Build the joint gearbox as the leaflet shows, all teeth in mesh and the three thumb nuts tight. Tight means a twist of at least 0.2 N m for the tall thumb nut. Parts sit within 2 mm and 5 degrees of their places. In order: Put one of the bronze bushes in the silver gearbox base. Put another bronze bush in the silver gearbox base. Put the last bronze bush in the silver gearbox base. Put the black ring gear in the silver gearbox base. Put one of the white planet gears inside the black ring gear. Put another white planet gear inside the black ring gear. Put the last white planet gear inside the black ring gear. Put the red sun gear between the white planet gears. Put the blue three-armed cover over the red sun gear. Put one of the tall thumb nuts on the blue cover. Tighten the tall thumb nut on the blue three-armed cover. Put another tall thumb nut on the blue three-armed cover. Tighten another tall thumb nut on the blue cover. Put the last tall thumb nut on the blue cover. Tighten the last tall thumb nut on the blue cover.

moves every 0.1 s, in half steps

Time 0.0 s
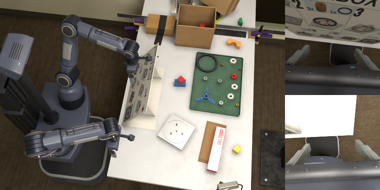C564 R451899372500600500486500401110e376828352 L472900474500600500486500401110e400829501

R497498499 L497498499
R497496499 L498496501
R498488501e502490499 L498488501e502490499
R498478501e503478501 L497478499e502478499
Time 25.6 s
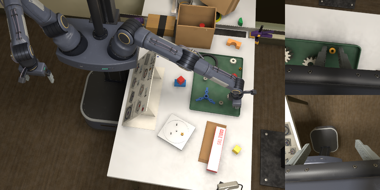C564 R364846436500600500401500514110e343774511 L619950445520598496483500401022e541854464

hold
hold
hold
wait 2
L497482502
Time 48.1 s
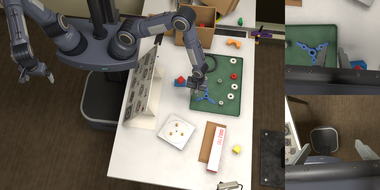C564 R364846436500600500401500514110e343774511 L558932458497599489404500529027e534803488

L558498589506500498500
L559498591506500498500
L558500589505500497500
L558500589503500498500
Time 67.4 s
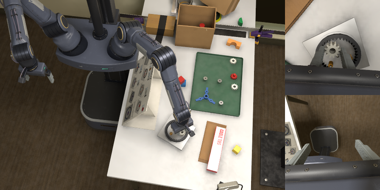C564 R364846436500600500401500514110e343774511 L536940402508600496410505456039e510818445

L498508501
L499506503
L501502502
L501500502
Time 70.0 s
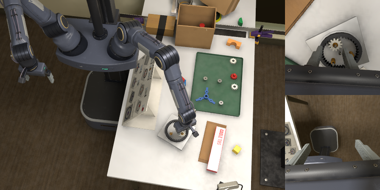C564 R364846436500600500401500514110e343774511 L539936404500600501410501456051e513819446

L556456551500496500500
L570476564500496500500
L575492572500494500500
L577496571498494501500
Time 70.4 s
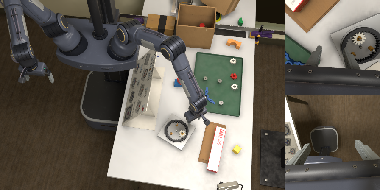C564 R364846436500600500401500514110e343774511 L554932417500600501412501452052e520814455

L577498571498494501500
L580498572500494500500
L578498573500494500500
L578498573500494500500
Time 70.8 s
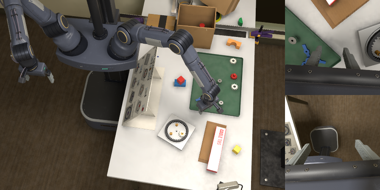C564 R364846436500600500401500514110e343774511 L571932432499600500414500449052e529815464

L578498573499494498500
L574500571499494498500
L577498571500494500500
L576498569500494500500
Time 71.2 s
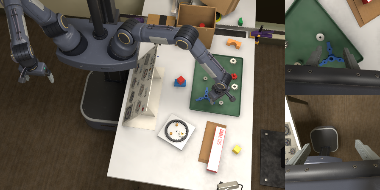C564 R364846436500600500401500514110e343774511 L588932447500600500416500445052e537818473

L578498573499492498500
L578500573499494498500
L576498569500494500500
L576500569500494500500
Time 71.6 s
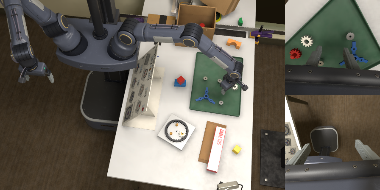C564 R364846436500600500401500514110e343774511 L605932462499600500419500441052e544826481

L572508567
L567518563499496498500
L549530547
L534538533500498500500
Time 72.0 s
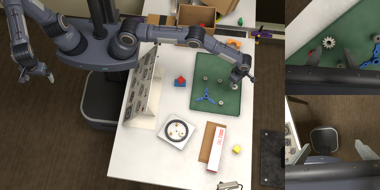C564 R364846436500600500401500514110e343774511 L618937474499600499421499439052e550839488

L516532516500498500500
L506524508
L501510502
hold
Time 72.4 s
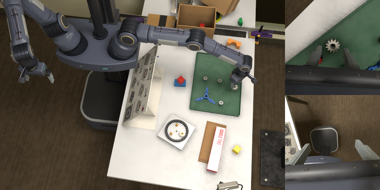C564 R364846436500600500401500514110e343774511 L619942475500600499421499439052e551847489

L498498501
hold
L498500501
L497508502
L496520501
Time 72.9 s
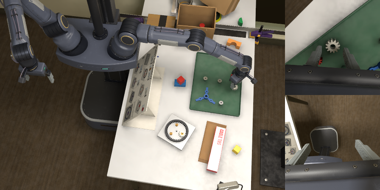C564 R364846436500600500401500514110e343774511 L619943475500600500421499439052e551848489

L496526501
L498524501501500497500
L498518501
L498512501
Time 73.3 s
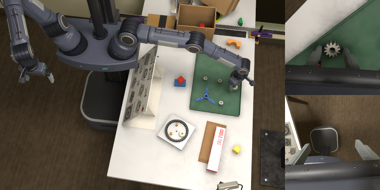C564 R364846436500600500401500514110e343774511 L619948475500600500421500439052e551851489

hold
hold
hold
L497498502500500500460
L497498502500500500460
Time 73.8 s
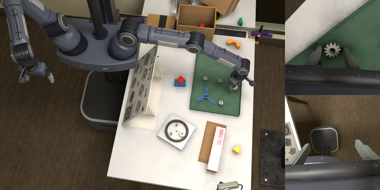C564 R364846436500600500401500514110e343774511 L619949475500600500421500439052e552852489

L498498501500500500460
hold
L498498501500500500460
L498498501500500500490
L498498501500500500490
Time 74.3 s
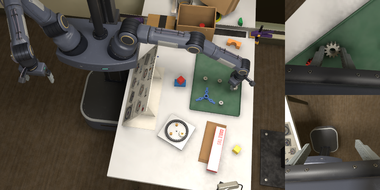C564 R364846436500600500401500514110e343774511 L619949474500600500421501439039e552852489

L498498501500500500490
hold
hold
L498498504
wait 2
L498498501
hold
L498496501
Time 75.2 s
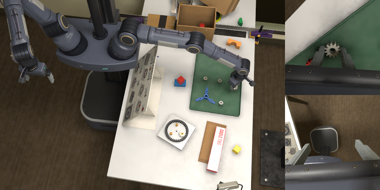C564 R364846436500600500401500514110e343774511 L619949475500600500421501439039e552852489

L498482501
L498462501
L494436499
L487420495498502501500
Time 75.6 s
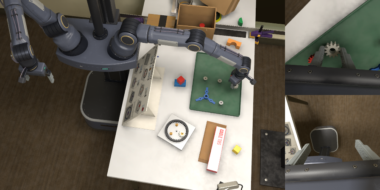C564 R364846436500600500401500514110e343774511 L618942474501600500421501439039e551845489

L463422477
L435442462500504500500
L419466448500506500500
L413486446501506502500
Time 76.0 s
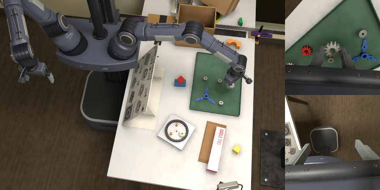C564 R364846436500600500401500514110e343774511 L607929467501600500419500441039e545825485

L410496442501504502500
L410496442500506500500
L410496442500506500500
L409496443498506501500
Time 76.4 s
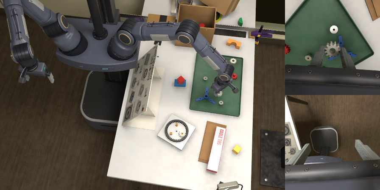C564 R364846436500600500401500514110e343774511 L588929454501600500417501444039e537815477

L409498443498506501500
L410498442500508500500
L411498444501508502500
L410496442501506502500
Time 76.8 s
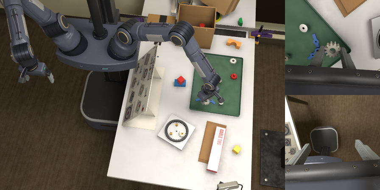C564 R364846436500600500401500514110e343774511 L569929441500600500414500449039e530809470

L411498444500506500500
L410498442498506501500
L409498443498506501500
L411498444500506500500
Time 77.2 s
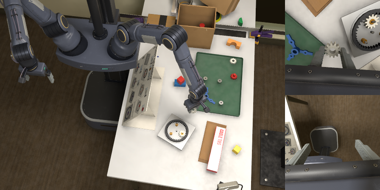C564 R364846436500600500401500514110e343774511 L550929429500600499412500453039e521806463

L415502446500504500500
L420508450500504500500
L434520460
L451528470500502500500
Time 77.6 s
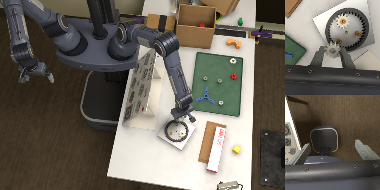C564 R364846436500600500401500514110e343774511 L533931418500600500411500455039e512806454

L475526485498502501500
L488520493
L497510499
hold
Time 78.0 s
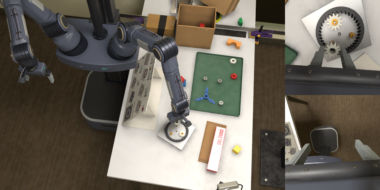C564 R364846436500600500401500514110e343774511 L530936415500600499410499456039e512810451

hold
hold
L499500503502500499500
L500504500503500498500
L499506498503500498500
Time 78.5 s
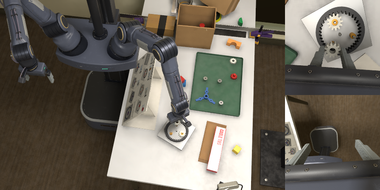C564 R364846436500600500401500514110e343774511 L530937415500600500410500456039e511810450

L498504501504500499500
L499506503506500498500
L500508500506500498500
L498508501507500500500
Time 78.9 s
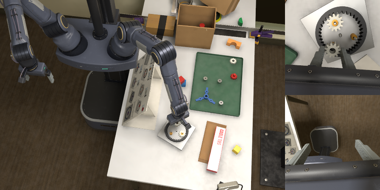C564 R364846436500600500401500514110e343774511 L530939415501600505410503456039e510813448

L498508501509500499500
L500508500507500500500
L500508500506500498500
L499508503
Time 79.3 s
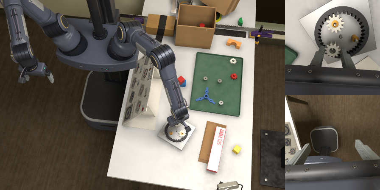C564 R364846436500600500401500514110e343774511 L530941415502599510410506456039e509816445

L498506501
L499504503
hold
L499500506
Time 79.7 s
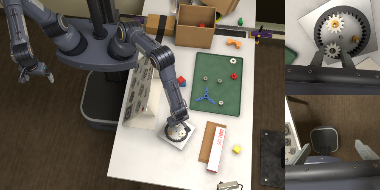C564 R364846436500600500401500514110e343774511 L530942415502599510410506456039e508817444

L499500506498500501500
L499502506494500502500
L499500503491500501500
L499500503490500500500
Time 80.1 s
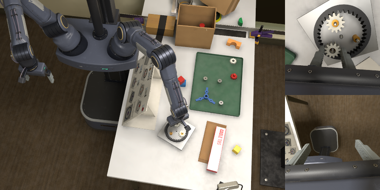C564 R364846436500600500401500514110e343774511 L530942415501600507410504456039e510816446

L498500501490500500500
L498502501491500501500
L501502502
L499504503497500499500
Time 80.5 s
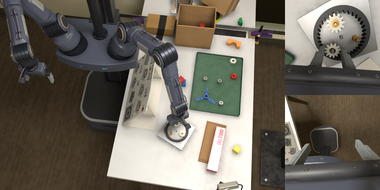C564 R364846436500600500401500514110e343774511 L530943415501600501410501456039e512815447

L498504501
L498504501500500500510
hold
hold
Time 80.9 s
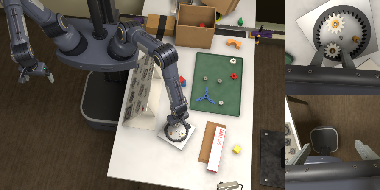C564 R364846436500600500401500514110e343774511 L530944415501600501410501456045e512816447

hold
hold
hold
L499480503
L502462506500500500503
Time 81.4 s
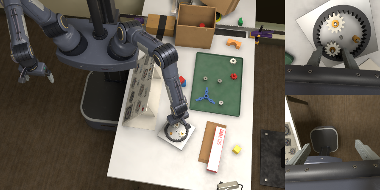C564 R364846436500600500401500514110e343774511 L530943415501600501410501456049e512815447

L517446522498502501500
L535442541500504500500
L554456562500506500500
L563478576500506500500
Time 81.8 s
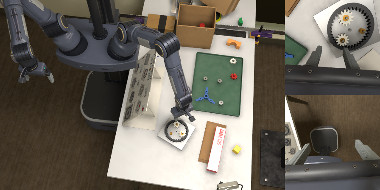C564 R364846436500600500401500514110e343774511 L537932423501600500409501458052e515806457

L570492583500508500500
L572498582500508500500
L574500585500508500500
L570498583500510500500
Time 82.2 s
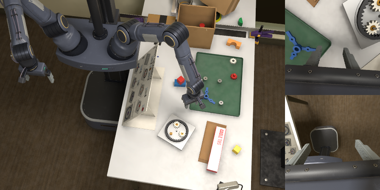C564 R364846436500600500401500514110e343774511 L553932441501600500407501464052e525805468

L570498583500510500500
L572498582500510500500
L572498582500510500500
L570498583500510500500
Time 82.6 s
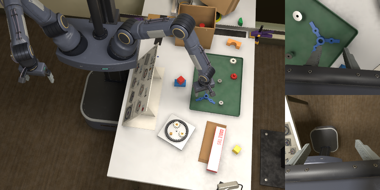C564 R364846436500600500401500514110e343774511 L568932458500600500404500471052e533806480

L572500584497510499500
L570500583497510499500
L573498586500510500500
L569498581500510500500
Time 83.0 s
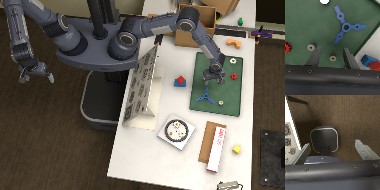C564 R364846436500600500401500514110e343774511 L584932476500600500402500479052e540810492

L569498581500510500500
L572498584500510500500
L569500581500510500500
L572500584499508498500
